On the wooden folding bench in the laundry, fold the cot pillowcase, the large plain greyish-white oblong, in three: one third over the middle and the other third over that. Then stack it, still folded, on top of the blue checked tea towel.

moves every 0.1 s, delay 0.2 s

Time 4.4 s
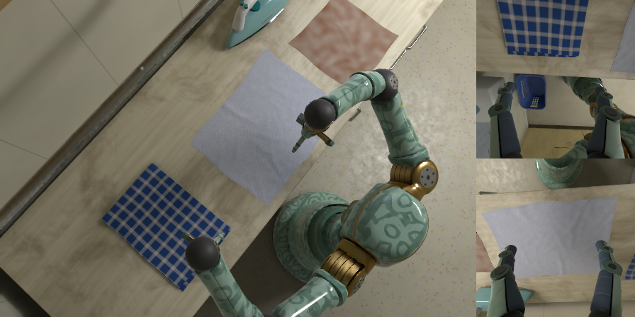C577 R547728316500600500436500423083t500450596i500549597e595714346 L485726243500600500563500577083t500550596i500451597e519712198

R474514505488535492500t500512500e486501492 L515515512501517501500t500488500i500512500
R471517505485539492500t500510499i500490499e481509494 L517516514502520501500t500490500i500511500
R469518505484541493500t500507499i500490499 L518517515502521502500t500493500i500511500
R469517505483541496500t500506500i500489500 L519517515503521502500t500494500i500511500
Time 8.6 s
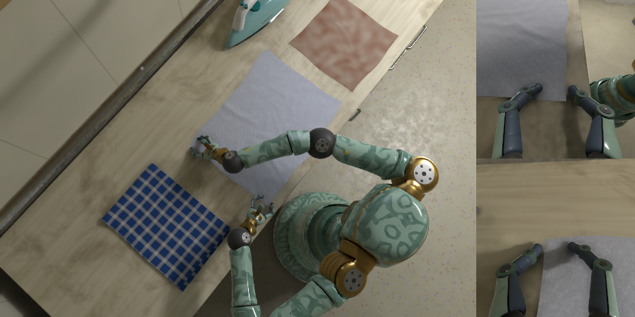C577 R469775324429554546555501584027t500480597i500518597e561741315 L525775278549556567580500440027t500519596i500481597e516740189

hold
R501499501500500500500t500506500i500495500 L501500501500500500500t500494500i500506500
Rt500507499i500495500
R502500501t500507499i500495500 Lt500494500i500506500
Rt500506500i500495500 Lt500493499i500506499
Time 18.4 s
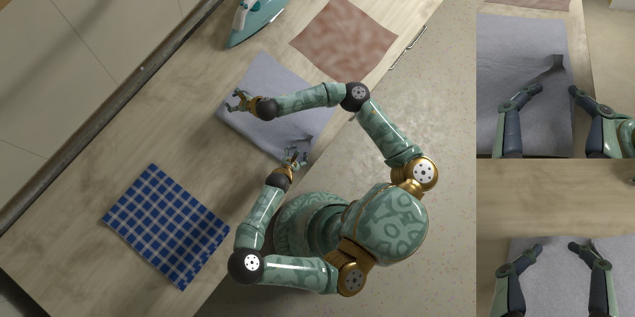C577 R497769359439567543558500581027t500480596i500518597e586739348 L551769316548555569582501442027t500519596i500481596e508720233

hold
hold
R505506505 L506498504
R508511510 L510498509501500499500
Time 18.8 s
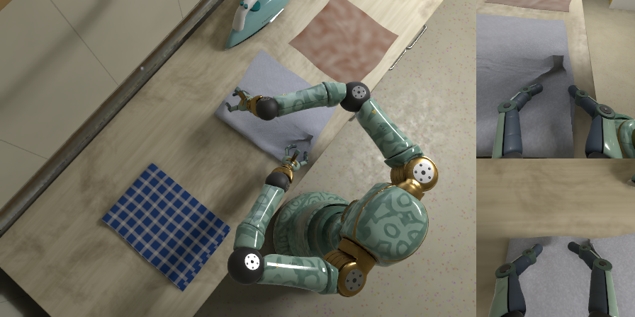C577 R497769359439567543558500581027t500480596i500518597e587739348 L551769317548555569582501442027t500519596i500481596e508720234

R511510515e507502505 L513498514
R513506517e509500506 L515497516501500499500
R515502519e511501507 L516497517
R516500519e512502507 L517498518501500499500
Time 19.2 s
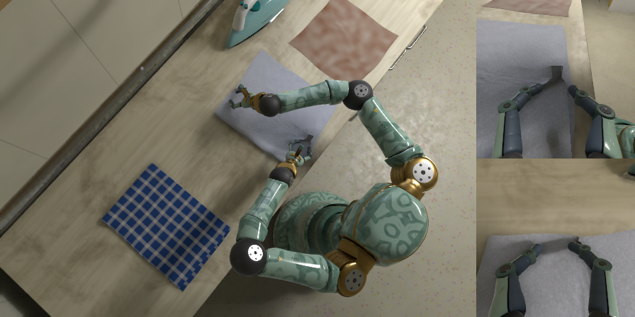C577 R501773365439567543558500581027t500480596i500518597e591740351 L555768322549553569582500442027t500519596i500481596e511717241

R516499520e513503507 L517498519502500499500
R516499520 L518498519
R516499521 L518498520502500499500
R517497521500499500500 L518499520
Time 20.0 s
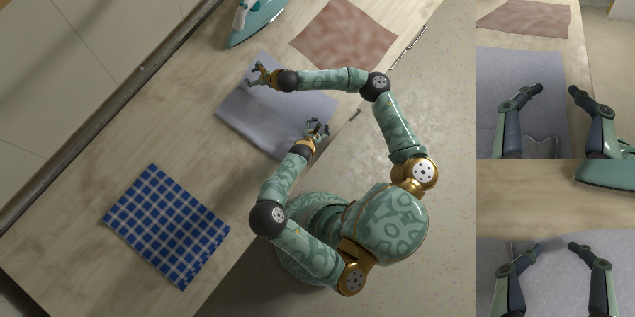C577 R515772384437565542556500583027t500480596i500518597e605741357 L570768341550549572582500443027t500519596i500481596e523713263

R518493529502497503500 L522501526
R517494526502497502500 L520501523502499499500
R514496521502497502500 L518501519
R511498516501498502500 L514501515502500499500
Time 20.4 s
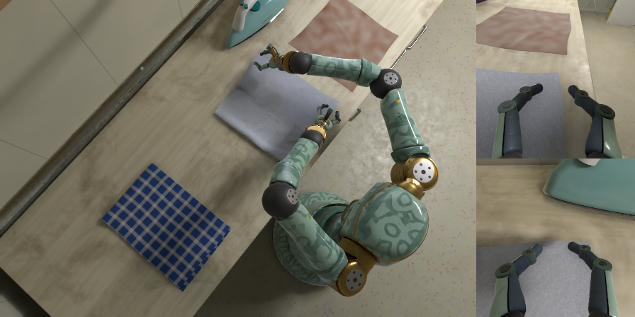C577 R522769397432561541551500586027t500480596i500518597e612741359 L579769352550546573582500443027t500519596i500481596e531715274

R506499509 L508500508
hold
hold
hold
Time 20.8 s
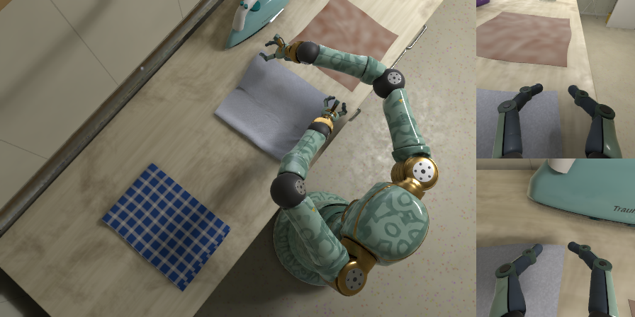C577 R525768403430559540550500587027t500480596i500518597e613742359 L583769357551544574582500443027t500519596i500481596e534717278

R501499498
hold
R500499497 L500499498
R500499496 L499499497
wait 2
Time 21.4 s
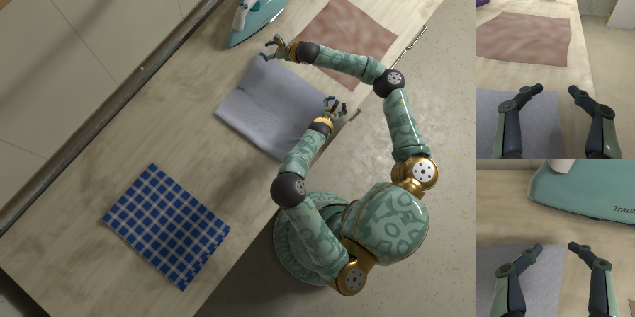C577 R525769402430559540550500587027t500480596i500518597e613742359 L583769357551544574582500443027t500519596i500481596e534717277

hold
R500505500 L498504500
R500510501 L496510502
R500512501 L496512502
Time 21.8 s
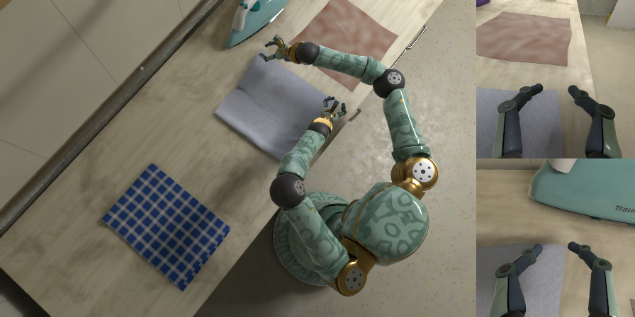C577 R525769402430559540550500587027t500480596i500518597e613743359 L582770357551544574582500443027t500519596i500481596e533718277

R501511500 L498510500
R501509498 L500509498
R501507497 L501507498
hold
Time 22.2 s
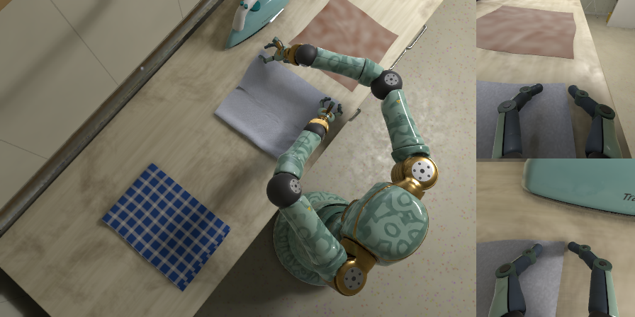C577 R525775403430559540550500587027t500480596i500518597e613745359 L581775358551544574582500443027t500519596i500481596e532723279

hold
Rt500504500i500494500 Lt500495500i500504500
hold
Rt500504500 Lt500495500i500505500
Rt500504500i500493499 Lt500495500i500505500
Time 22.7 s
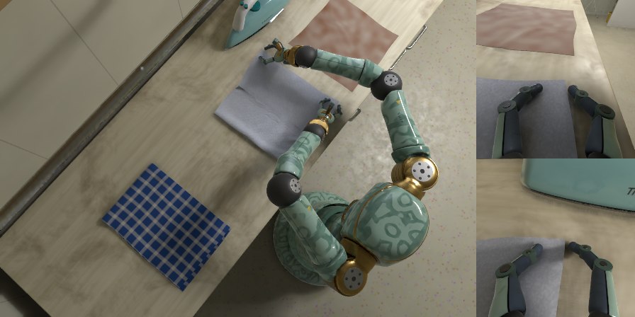C577 R525775403430559540550500587026t500482596i500519597e613745359 L581776358551544574582500443025t500518597i500482597e532723279

R500502498t500504500 Lt500494500i500505500
Rt500504500i500493499 Lt500494500i500505500
Rt500504500 Lt500493499i500505500
Rt500504500 Lt500493499i500505500
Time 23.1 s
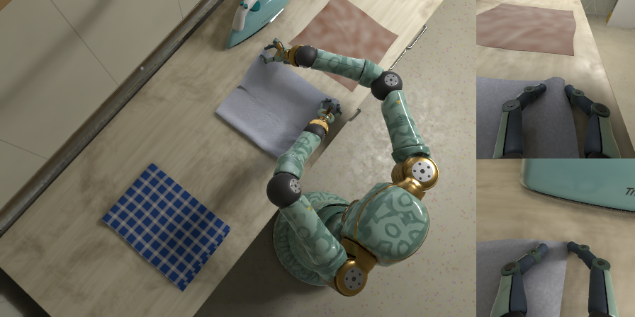C577 R525775403430559541550500587019t500487596i500517597e612745359 L581775358551544574582500443017t500514597i500486597e532724279

Rt500504500 Lt500493499i500506500
Rt500504500i500498499 Lt500494500i500506500
Rt500504500 Lt500494499i500507499
Rt500505500 Lt500494499i500507499
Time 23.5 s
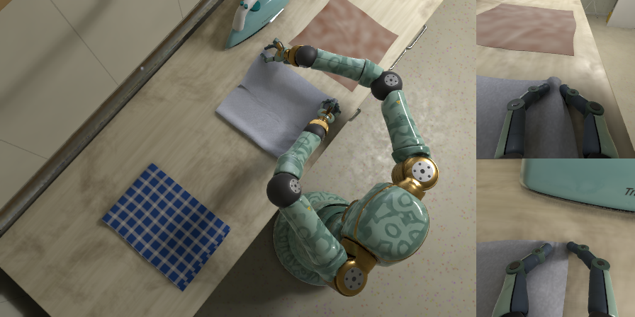C577 R525775403430559541550500587015t500492596i500517597e612745359 L581775358551544574582500443007t500508597i500490598e532724279

Ri500499499 Lt500493499i500508499
Rt500505500
Rt500505500 L501501499t500494499i500509498
Rt500505500 Lt500490495i500516492
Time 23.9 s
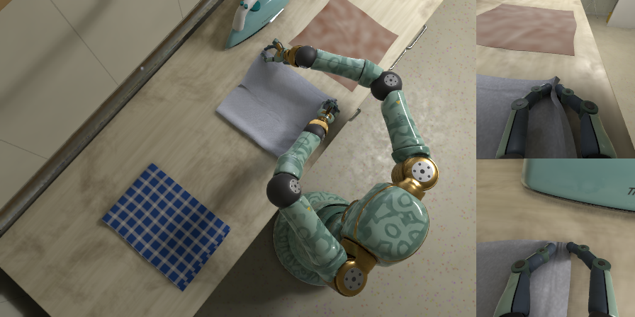C577 R525775403430559540550500587010t500496596i500516596e612745359 L581775358551544574582501443001t500504598i500492599e532724279

R501502500 Lt500477483i500534474
Rt500514490i500478491 Lt500469469i500541451
Rt500525478i500463475 Lt500468464i500541444
Rt500527469i500461461 L501501498t500468465i500540445
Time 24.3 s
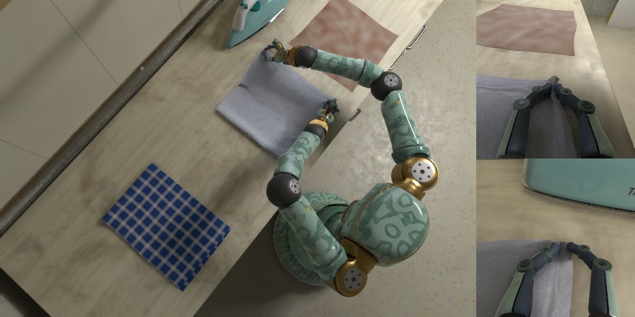C577 R525775403430559540550500587006t500500597i500516596e612745359 L581775358551544574582501443000t500502597i500492599e532724279

R501499498t500526471i500462462 L501500498t500469466i500541446
R500494497i500463465 L499495497t500469467
R499488496 L498488497i500541447
R498484495t500523478i500467475 L497484497t500470471i500541452
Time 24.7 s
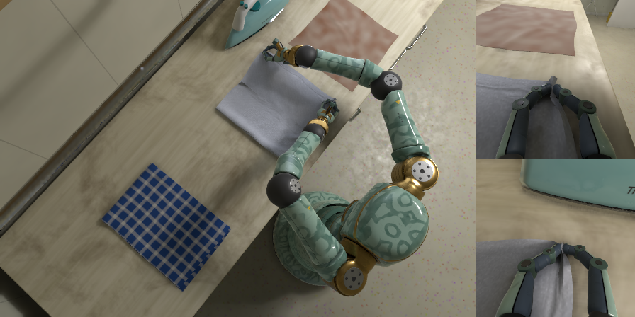C577 R525775403430559540550500587000t500503594i500511594e612745359 L581775358551544574582501443000t500502596i500492597e532723279

R499484495t500518485i500473484 L498484497t500474479i500538465
R499489496t500514490i500480491 L499489497t500480486i500532477
R500495498 Lt500481488i500530480
hold
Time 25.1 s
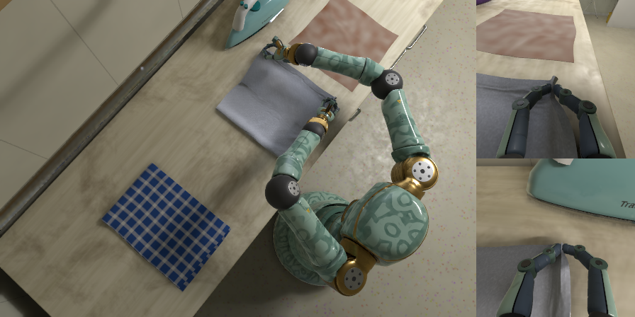C577 R524769402430559540550500587000t500502595i500511594e612743359 L579770357551544574582500443000t500502596i500492598e531720276

hold
Li500531479
L500499498
R498493494i500480490 L497493494
R494483488500501500500e492490499 L493483488499500501500
R487475478499502499500e487484497 L486474478498500501500
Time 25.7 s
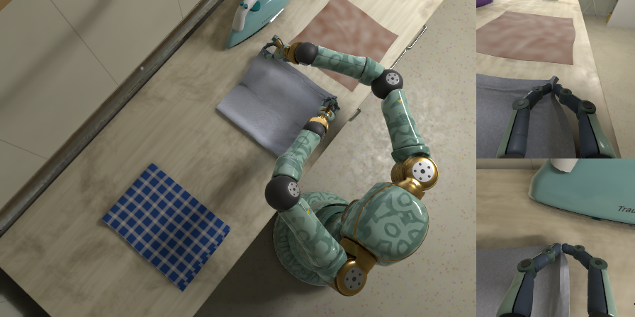C577 R524769402430559540550500587000t500502595i500510594e612743359 L579769357551544574582500443000t500502597i500492598e530719276

R480473469499503497500 L480471468498500501500
R475476462499504497500 L475475461498501502500
R473481459498504497500 L472481458497501502500
R472489458498504497500 L471489456497501502500e475500454
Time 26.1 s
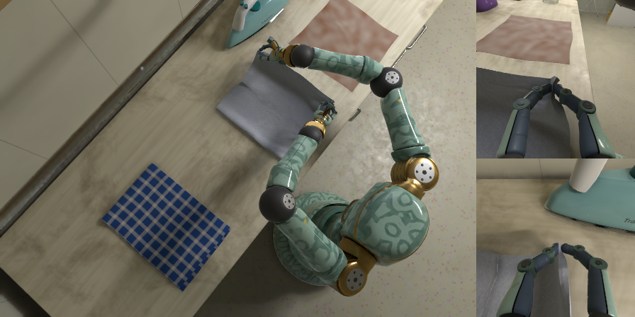C577 R517759392433561542553500585000t500501595i500511594e606736357 L572759347550547573582500443000t500502597i500492598e523711262

R472498458498504497500 L471498456497501502500e477505454
R474507460498504497500 L473507459497501502500e479513458
R476514464498503498500 L475514463497500502500e481518462
R480518469499503498500 L479519467498500502500e485520468
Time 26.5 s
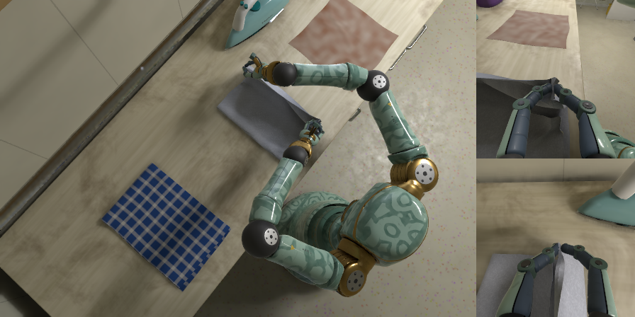C577 R506756377438565543557500582000t500501595i500511594e596733353 L561755331550551570582500442000t500502597i500492598e515711247

R483519472499503498500 L482520472498501502500e487520471
R486519477499502498500 L486521477
R490518483499502499500 L489520482498500501500
R493516487t500510493i500483493 L492518486t500484490i500527483
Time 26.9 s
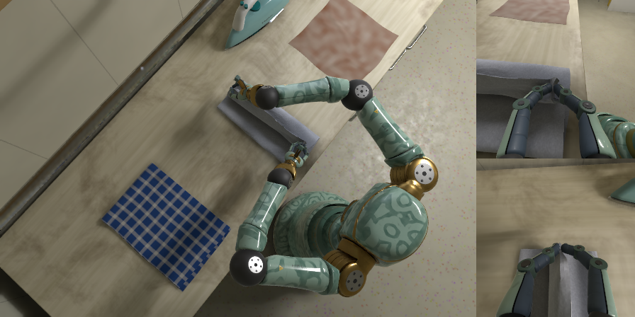C577 R496764362442568545561500579000t500501595i500511594e583735345 L550764316549555568581501441000t500502597i500492598e508720230

R495514490t500494500i500497500 L494515490t500497496i500512493
R497510493500500499500t500476502i500512503 L497510494t500512499i500495498
Rt500473501i500518503 L500505497t500515500i500489499
Rt500478500i500518502 Lt500516500i500486500
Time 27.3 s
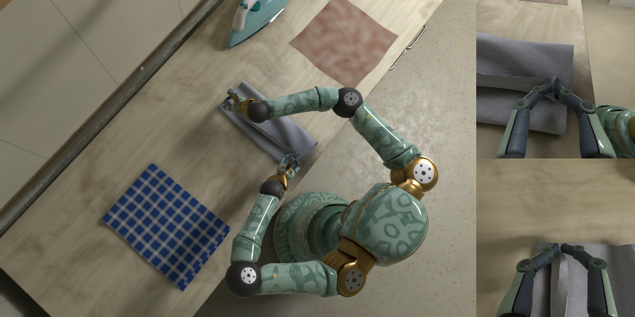C577 R492771357444569545562500578001t500497596i500509594e580739343 L546771310548556567581500442000t500504596i500493597e507724225

Rt500490499i500510500 Lt500508500i500491500
Lt500502500i500497500
hold
hold
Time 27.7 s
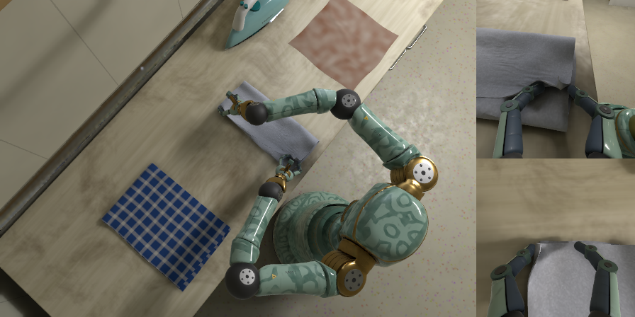C577 R492772357444570545563499578044t500472596i500527597e580739343 L546772310548556567581500442027t500520596i500482597e506725225

R502499501 L502499501
Re500499499
L502499501
hold
hold
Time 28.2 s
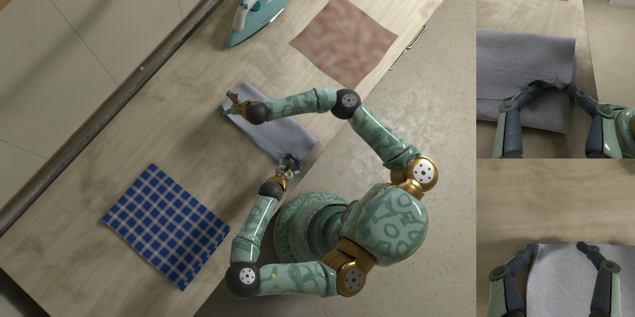C577 R492772357444570545563499578045t500472596i500528597e580738343 L546772310548556567581500442026t500519596i500482597e507725226

hold
R502488500 L495495491
R503477500 L489489483
R508474499500496501500 L486480484500496500500
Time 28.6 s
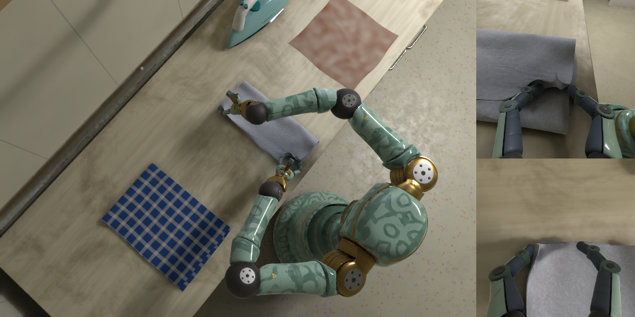C577 R492770357444570545563500578045t500472596i500528597e580737343 L545771309548556567581500442026t500519596i500482597e506725223

R515478500500492501500t500501500i500499500 L485473491499492501500t500506500i500494500
R526483501501487501500t500511498i500484497e529491520 L480474499498487501500e509478488
R534486498501482502500t500503500i500497500e540493524 L474479504498482501500e510474494
R541489494501478503500t500516497i500478494e548498525 L469484509498478501500i500497500e510475501
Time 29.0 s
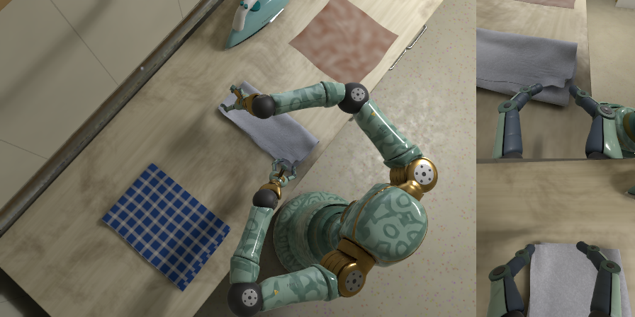C577 R498761357439569539553500584039t500475596i500524597e588733348 L537762305540557571587500451034t500523596i500478597e509721214

R545491490500476503500t500497501i500505501 L465489512497476501500e509477509
R547493486500475503500 L462492517497475501500e509476516
R548494483500474503500 L461494520497474501500e512472527
R546497478500472503500 L463496524497472500500e516470538
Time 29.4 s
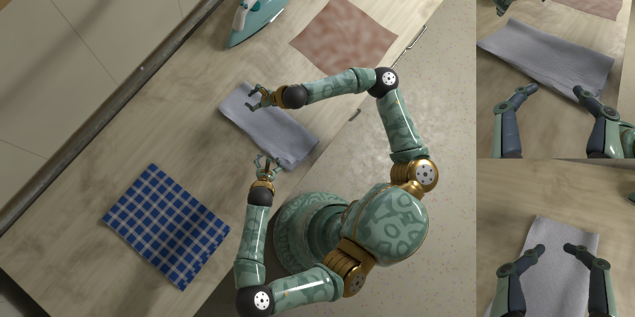C577 R516757353426565516522500598030t500478596i500519596e610733358 L522757310513561578599500483038t500525596i500476597e514710216

R543498473500471503500 L465498529497470500500e511481543
R538501467500470503500 L469501535497470500500e500502545
R533504462499469503500 L472503540498469499500e493518548
R528508459499470503500 L477506543498470498500e494526552
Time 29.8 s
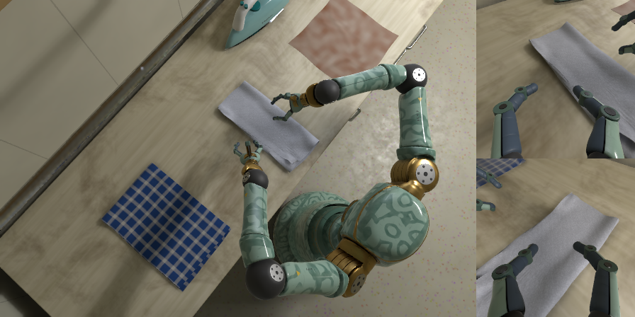C577 R534756341423562484480500598038t500475597i500524597e629736360 L506756323480565574597501525038t500525596i500476597e517703233

R525509458499472503500 L481508544498471498500e499530556
R522512458498473503500 L485511543498473499500e505534557
R518514461498476503500 L487514540498476499500e512535556
R512514469499482502500 L491515531499482498500
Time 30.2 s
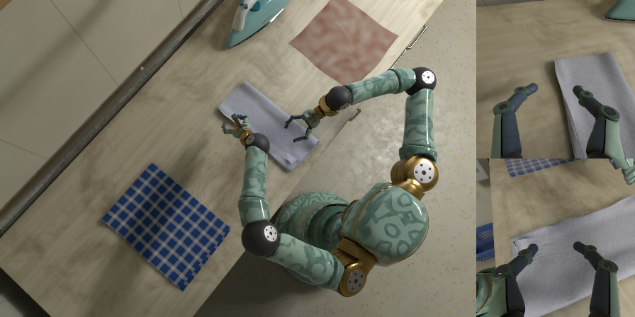C577 R545760323434558452441500581038t500475597i500525597e635741360 L496760342453568557578501563038t500525596i500476597e517715256

R507513477499488501500 L495513520500488499500
R503508487500494500500 L498507509500494500500
R501502495500498500500
hold
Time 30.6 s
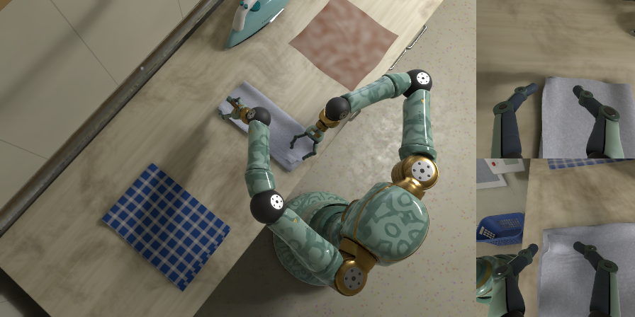C577 R549766314443556439427500568038t500475597i500525597e633744360 L494766352444569546564500577038t500525596i500476597e522724270

hold
R500500499
hold
R500500498 L500499497
R499500498 L499499496
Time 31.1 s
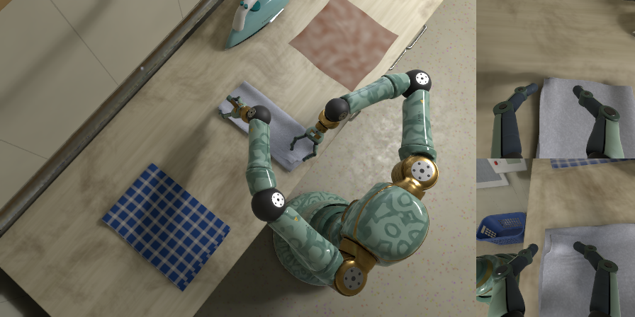C577 R549766314444556439427500568038t500475597i500525597e633745360 L494766352444569546564500577038t500525596i500476597e523724270

R499500498
hold
hold
R501507495 L501507498
R501515493 L501515497
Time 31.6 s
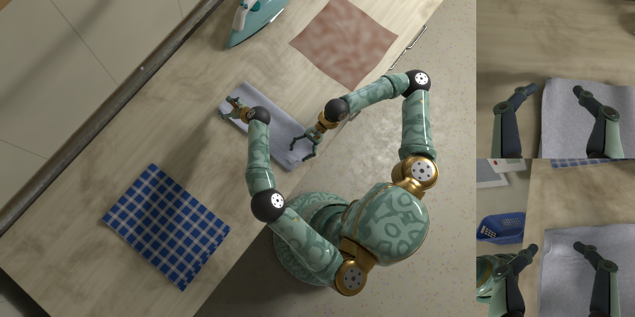C577 R549766314444556439427500568038t500475597i500525597e633745360 L493766352444569546564501577038t500525596i500476597e522723269

R501517494 L501518497
R500515496 L501516498e497515503
R500513497 L501513498e497514501
R500510498 L500509498e498511501
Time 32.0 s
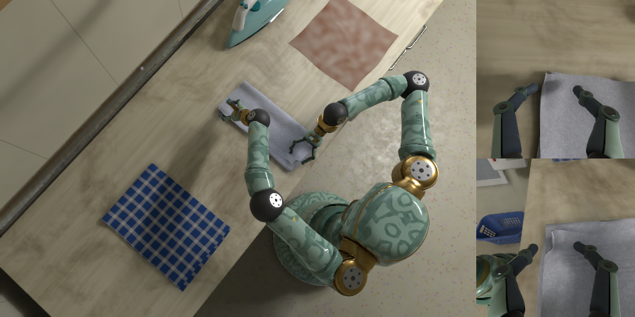C577 R549771312443555439427500568038t500475597i500525597e633747360 L493771351444569546564501577038t500525596i500476597e522726270

L500504498
R501502499
hold
R500502499500500499500t500505500i500495500 Lt500495500i500505500
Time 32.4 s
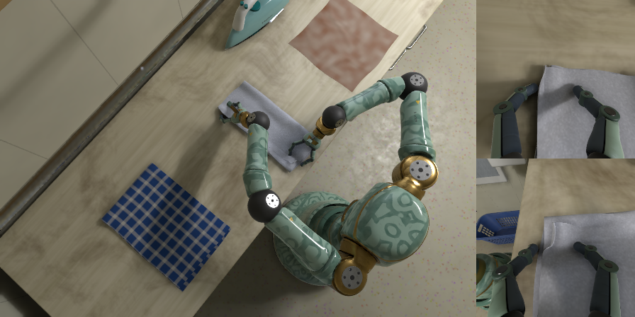C577 R549775312443555439427499568039t500475597i500525597e633748360 L493775351444569546564500577038t500525596i500476597e520730270

hold
R501502499t500505500 Li500505500
Rt500506499i500495500 Lt500495500i500505500
Lt500495500i500505500
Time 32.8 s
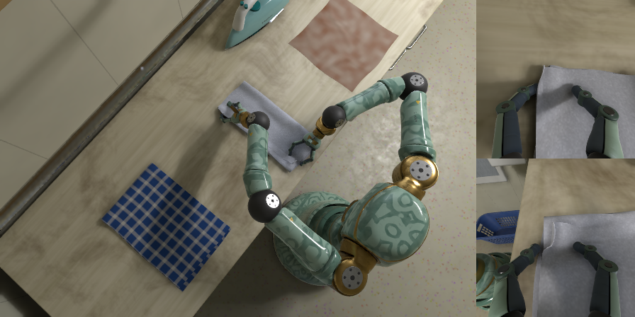C577 R549775312443555439427499568035t500478597i500524597e632748360 L493775351444569546564500577032t500523596i500479597e520730270

Rt500505500 Lt500495500i500505500
Rt500504500i500500501 Lt500495500i500505500
Rt500504500 Lt500495500i500505500
Rt500505500 Lt500495500i500505500
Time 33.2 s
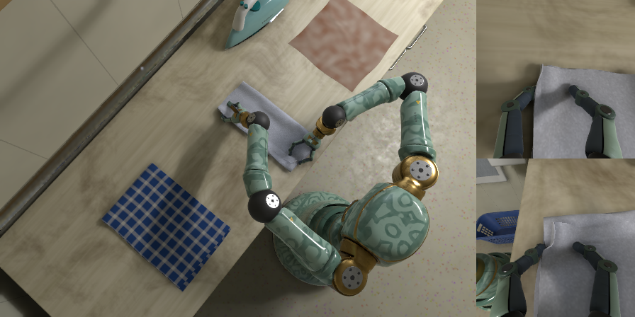C577 R549775312443555439427499568029t500484596i500524597e633748360 L493775351444569546564500577023t500519597i500485597e520730270

Rt500505500 Lt500495500i500505500
Rt500505500 Lt500494500i500505500
Rt500505500i500499500 Lt500494500i500506500
Rt500505500 Lt500494500i500506500
